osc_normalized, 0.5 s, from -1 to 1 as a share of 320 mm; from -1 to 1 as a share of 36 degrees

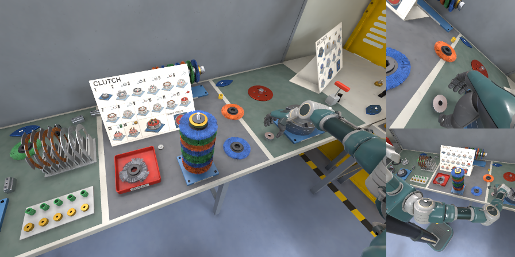R 654 -404 61, 0 -1 -100, 95 32 -1, 60, tips 15 9 124, 21 84 125, 4 84 125, -12 85 121, -28 87 109. Base. Head -3 49. Camera 132 -10 691, 66 -4 -75, -6 -100 0

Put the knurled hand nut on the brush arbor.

[0.000, 0.006, -0.072, 0.003, 0.015, 0.000, -0.16, 0.000, 0.012, -0.001, 0.000, -0.006, -0.001, 0.000, -0.007, 0.000, 0.000, -0.007, 0.000, 0.000, 0.000, 0.000, 0.000, 0.000, 0.000, 0.000, 0.000]
